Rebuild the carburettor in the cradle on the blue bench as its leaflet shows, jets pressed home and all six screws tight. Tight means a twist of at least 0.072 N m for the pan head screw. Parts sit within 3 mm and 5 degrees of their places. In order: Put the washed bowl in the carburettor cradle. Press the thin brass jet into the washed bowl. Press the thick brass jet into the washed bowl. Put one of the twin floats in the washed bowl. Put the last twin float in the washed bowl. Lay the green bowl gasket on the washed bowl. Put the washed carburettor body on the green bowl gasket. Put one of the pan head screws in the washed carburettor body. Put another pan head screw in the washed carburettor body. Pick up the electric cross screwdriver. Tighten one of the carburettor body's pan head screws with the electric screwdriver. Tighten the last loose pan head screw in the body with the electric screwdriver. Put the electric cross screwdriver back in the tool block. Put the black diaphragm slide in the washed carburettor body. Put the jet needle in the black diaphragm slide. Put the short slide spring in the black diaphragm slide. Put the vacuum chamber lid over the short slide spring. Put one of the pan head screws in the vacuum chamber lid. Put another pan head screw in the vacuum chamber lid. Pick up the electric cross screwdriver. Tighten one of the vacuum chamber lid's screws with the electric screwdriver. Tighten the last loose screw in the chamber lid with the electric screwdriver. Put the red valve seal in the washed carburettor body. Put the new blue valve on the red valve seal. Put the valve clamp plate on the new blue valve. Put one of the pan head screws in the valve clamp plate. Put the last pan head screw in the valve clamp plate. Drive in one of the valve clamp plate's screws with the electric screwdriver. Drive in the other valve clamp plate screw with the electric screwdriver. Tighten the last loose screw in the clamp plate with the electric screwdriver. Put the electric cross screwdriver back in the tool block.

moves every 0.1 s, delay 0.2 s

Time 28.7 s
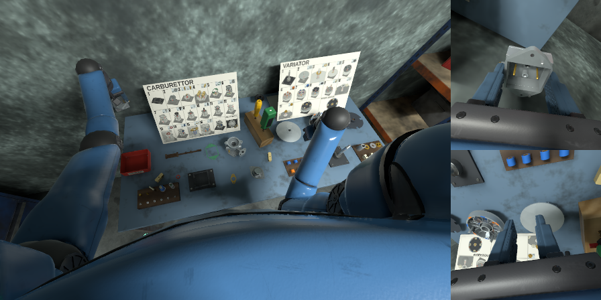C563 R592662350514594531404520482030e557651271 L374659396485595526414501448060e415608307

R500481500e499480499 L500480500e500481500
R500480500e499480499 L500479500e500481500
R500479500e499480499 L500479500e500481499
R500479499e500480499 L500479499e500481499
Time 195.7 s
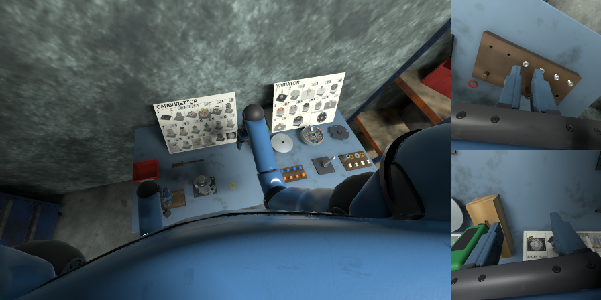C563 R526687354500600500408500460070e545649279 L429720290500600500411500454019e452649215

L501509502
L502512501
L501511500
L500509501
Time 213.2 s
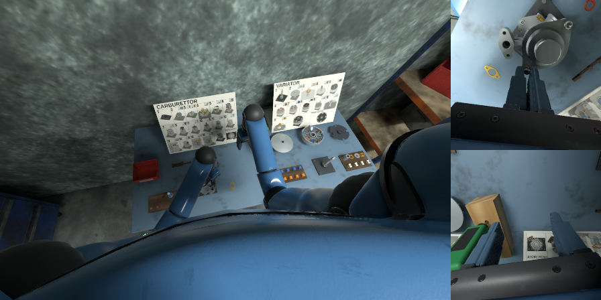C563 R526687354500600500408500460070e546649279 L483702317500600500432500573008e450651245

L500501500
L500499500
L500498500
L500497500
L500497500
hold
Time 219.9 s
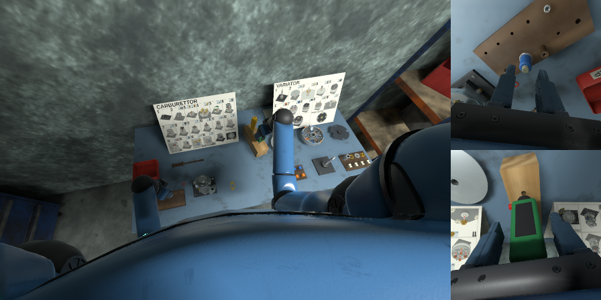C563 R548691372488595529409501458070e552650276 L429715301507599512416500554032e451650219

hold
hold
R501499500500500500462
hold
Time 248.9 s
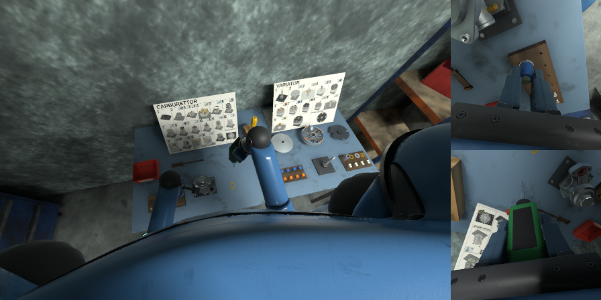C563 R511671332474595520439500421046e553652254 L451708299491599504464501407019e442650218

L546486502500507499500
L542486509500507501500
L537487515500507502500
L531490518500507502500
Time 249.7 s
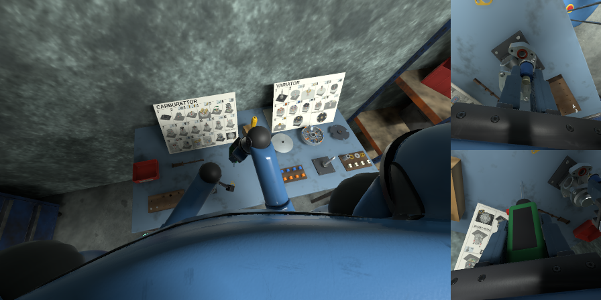C563 R511671332474595520439500421046e552652254 L483699306488599507446500416019e446652236

L499502499
hold
hold
hold
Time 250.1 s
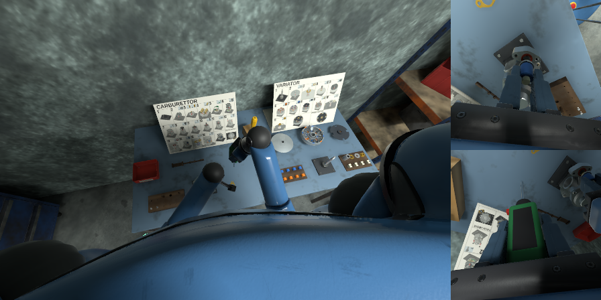C563 R511671332474595520439500421046e553652254 L483702306488599507446500416019e446652236

hold
L501503500
L501506500
L501505499
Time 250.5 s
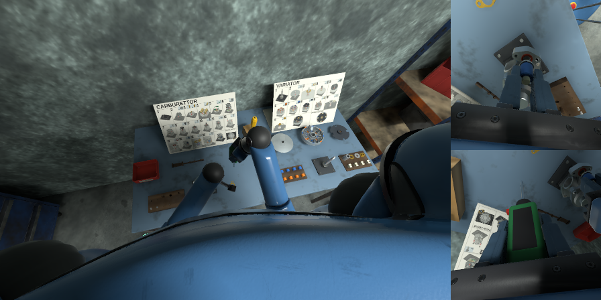C563 R511671332474595520439500421046e552652254 L483702306488599507446500416019e446652236

L501503499
L501502500
L501502500
L501503500500500499500
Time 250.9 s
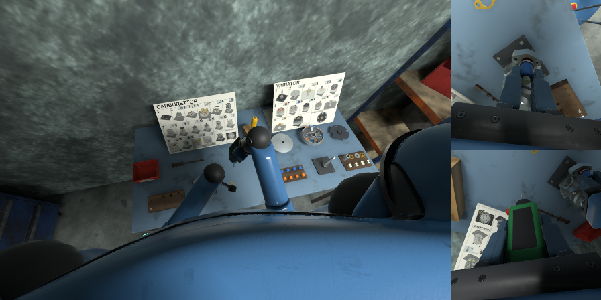C563 R511671332474595520439500421046e553652254 L484704306488599508446500416019e446652236

L500503500
L500502500
L500502500
hold
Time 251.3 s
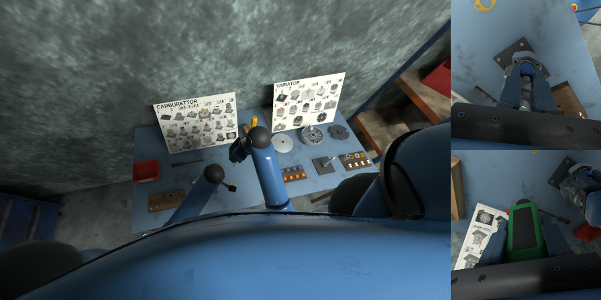C563 R511671332474595520439500421046e553652254 L484706306489599507446500416019e446652236

hold
hold
L500502500
L500504499500500500514
L500503499500500500507
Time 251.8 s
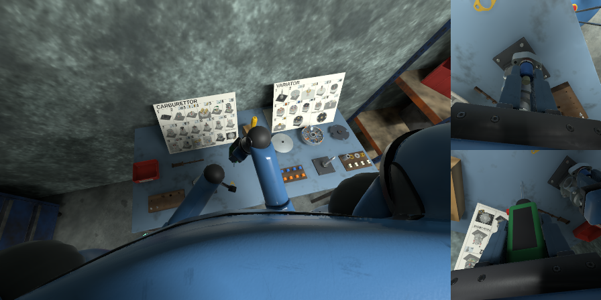C563 R511671332474595520439500421046e553652254 L484706306489599507446500416019e446652236

hold
hold
hold
hold
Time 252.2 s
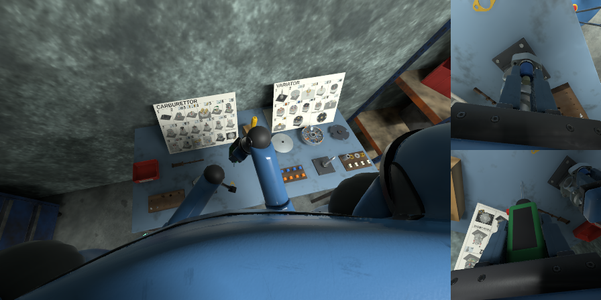C563 R511671332474595520439500421046e553652254 L484707306489599507446500416021e446652236

R500498500 L500498500
R499491505 L500489500
R497485511 L501481500500499500500
R495487521 L505482500499496500500
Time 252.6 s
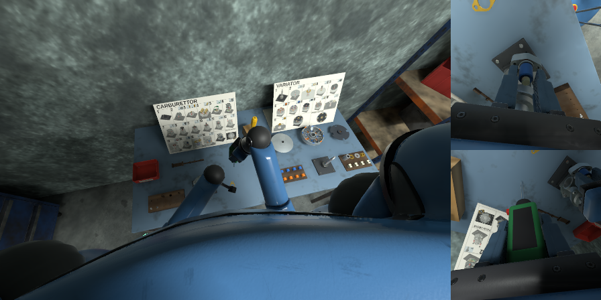C563 R511671332475595520439500421046e552652256 L484707306489599507446500416026e446652236

R493491529 L511488499499493499538
R494493531 L518499499498490498500
R495493529 L522509501497487497500
R495493523 L522515503497484497500
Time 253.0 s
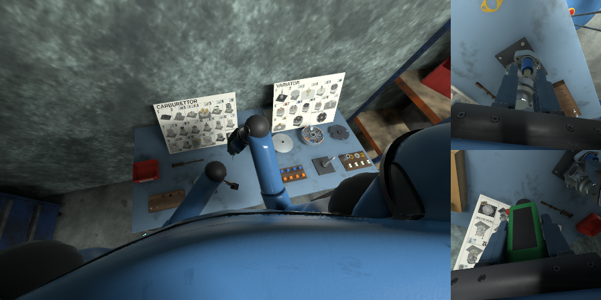C563 R509666343475595520439500421046e547651269 L488700306489599505453500412026e448652239

R496494515 L522516506498483497500
R498496507 L521516508499483497500
L520518509500484496500
L519521511500484496500
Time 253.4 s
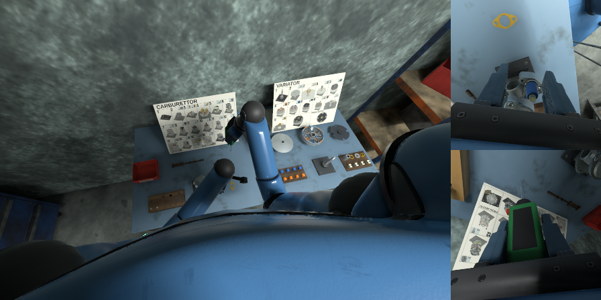C563 R507664352475595519439500421046e545650276 L497707308493600499476498403064e454651246

L519523512501485497500
L518524511502487498500
L516524508502490498500
L512521505501494498500
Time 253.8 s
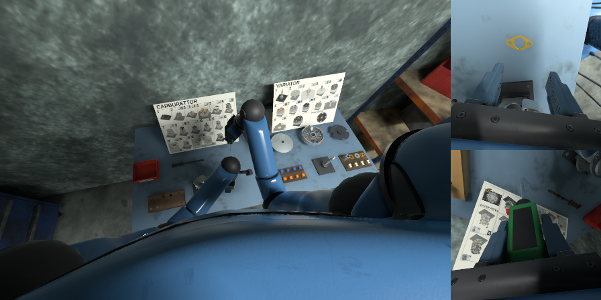C563 R507664352475595520439500421046e545650276 L506717313498600499500499400064e459649252

L507516503501497498500
R500498499 L502508501
hold
hold
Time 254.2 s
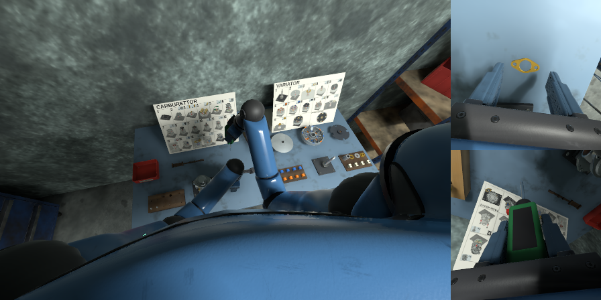C563 R507664352474595520439500421046e544650276 L510725315500600500508500400064e461648255

L500500499
hold
hold
L500505500
L500511500
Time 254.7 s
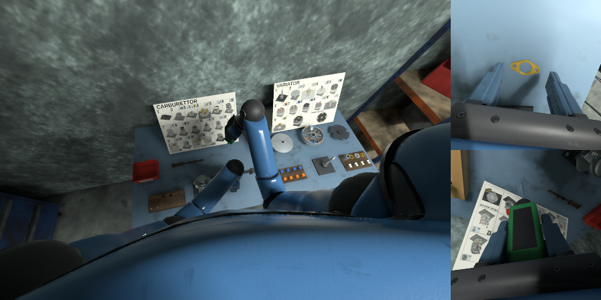C563 R507664352474595520439500421046e545650276 L511726315500600500508500400064e461648255

L500513500500501500500
L500512500
L499510499
L499507499
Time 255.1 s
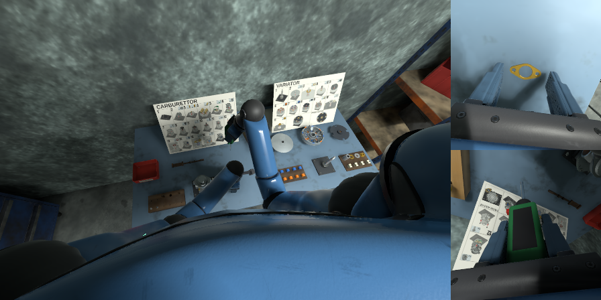C563 R507664352474595520439500421046e545650276 L511730315500600500507500400064e462648256

L500503500
hold
hold
L500502500500500500479
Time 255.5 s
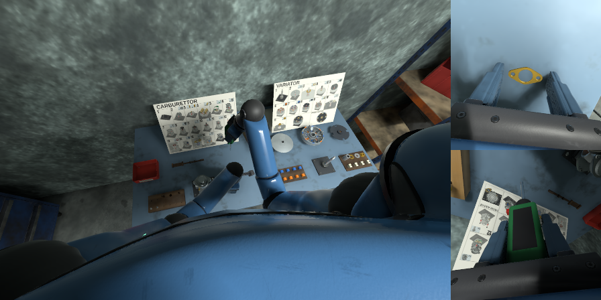C563 R507664352474595520439500421046e545650276 L510733316500600500507500400064e463648257

hold
hold
hold
hold
hold
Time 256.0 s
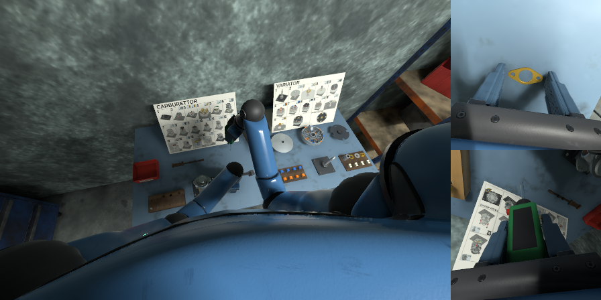C563 R507664352474595520439500421046e545650276 L510733316500600500507500400051e463648257

L500501499
L500496499500500500493
L500490499500500500504
L501485500
L501485499
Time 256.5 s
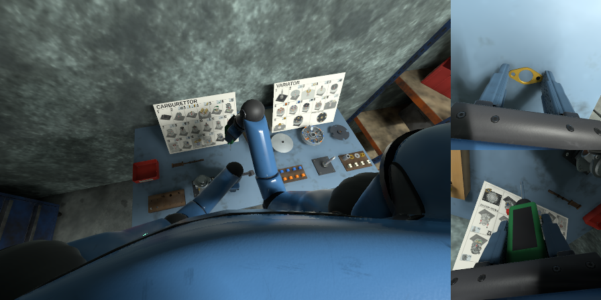C563 R507664352474595520439500421046e545650276 L510732315500600500507500400049e463648256

L500491499
hold
hold
hold
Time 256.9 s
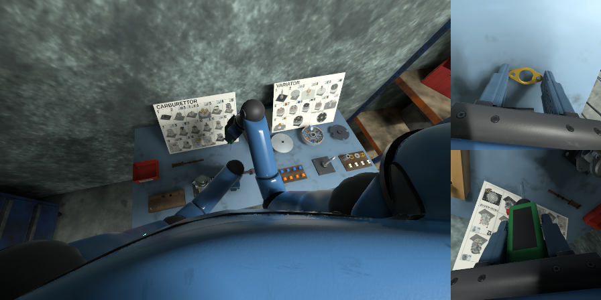C563 R507664352474595520439500421046e545650276 L511727315500600500507500400049e462648255

L500499500
hold
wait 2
L497490498500503500500
L493481496500505500500
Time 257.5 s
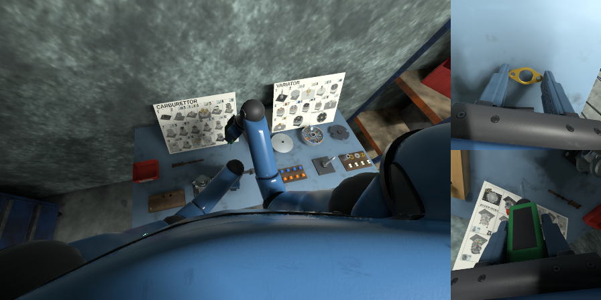C563 R507664352474595520439500421046e545650276 L511727315500600500507500400049e462648255

L489476494500508500500
L486475492499512501500
L483473490499515501500
L482471488500516501500
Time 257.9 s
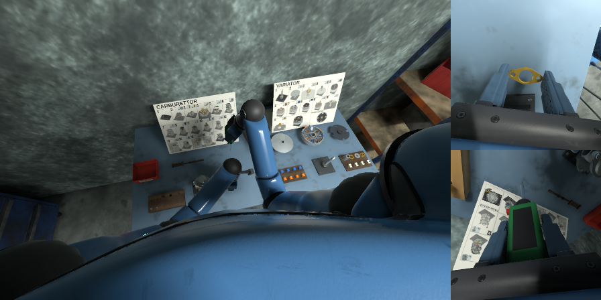C563 R507664352474595520439500421046e545650276 L507718313500600500497500400049e458649251

L481472487500517501500
L479474488500517500500
L477478490499517500500
L476483492499516501500
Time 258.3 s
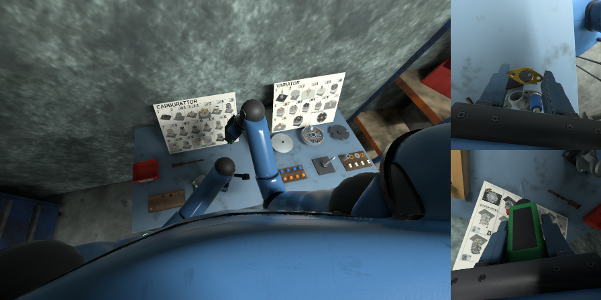C563 R507664352474595520439500421046e545650276 L499706308500600500472500404049e453651245

L476490495500513500500
L478497498500511500500
L484504500500508500500
L491509501500504500500
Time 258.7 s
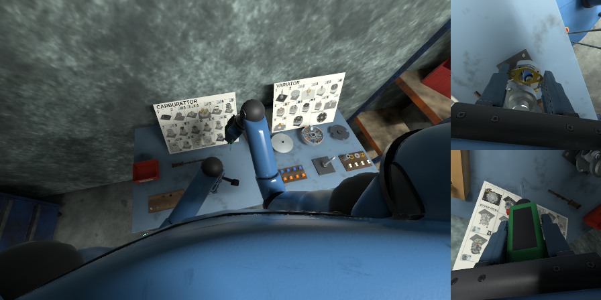C563 R507664352474595520439500421046e545650276 L487699306500600500449500414049e447652237

L496507500
hold
hold
hold
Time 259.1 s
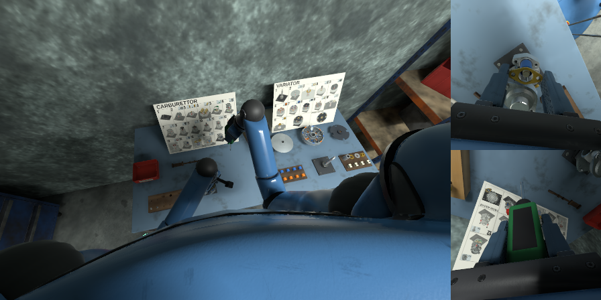C563 R507664352474595520439500421046e545650276 L485702306500600500446500416049e446652236

hold
L500502500498500496500
L499504500495500492500
L498504501494499491500
L499504501494499492500
L499503500496500494500
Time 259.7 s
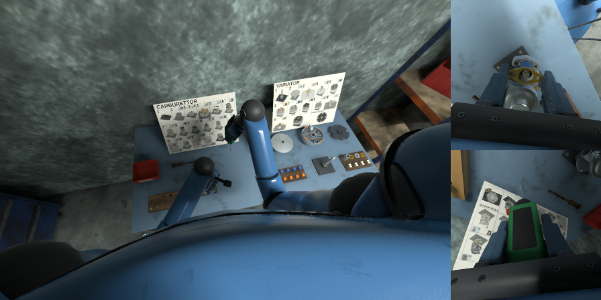C563 R507664352474595520439500421046e545650276 L484703306508600495447500415049e446652237

L500503499
L501502498500500499500
L502500498500500500500
L501499499503500504500
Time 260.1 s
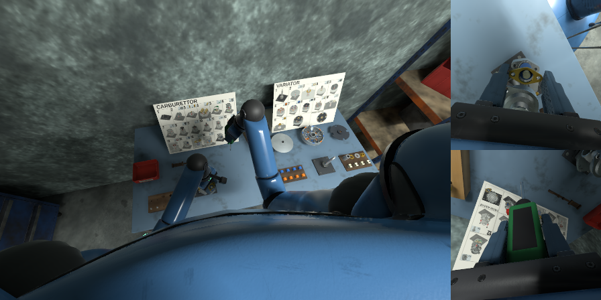C563 R507664352474595520439500421046e545650276 L484705306515598490447500415049e446652237

L501500499505500508500
L501501499506500509500
L500501499506500509500
L499502499504500506500
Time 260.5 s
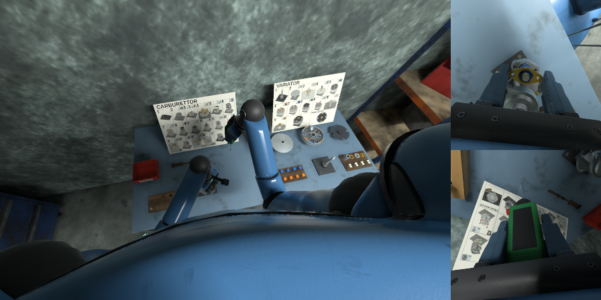C563 R507664352474595520439500421046e545650276 L485705306510599494447500415049e446652236

L500503500502500503500
hold
hold
hold
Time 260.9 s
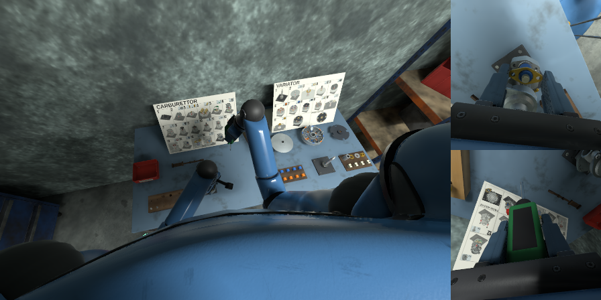C563 R507664352474595520439500421046e545650276 L485706306500600500447500415049e446652236

L500504499
L500508499
L500509500
L500509500
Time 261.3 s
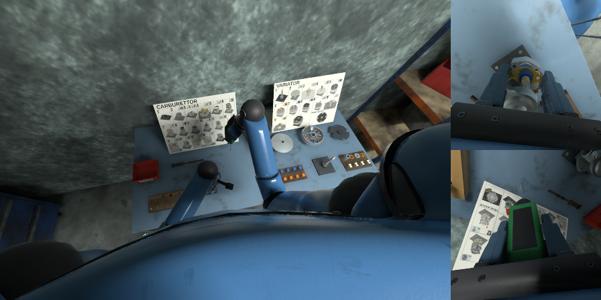C563 R507664352474595520439500421046e545650276 L485708305500600500447500415049e446652236

L500508499
L500505499500500500514
L500503500500500500509
L500501500
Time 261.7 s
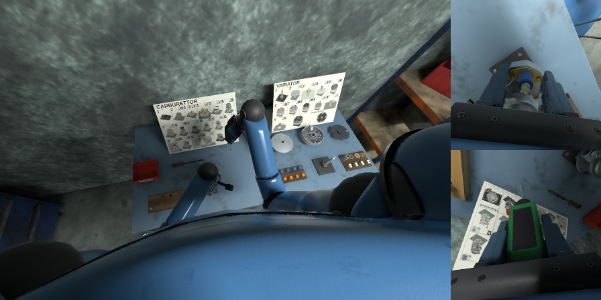C563 R507664352474595520439500421046e545650276 L485711305500600500447500415049e446652235

hold
hold
hold
L500498499
L500490499
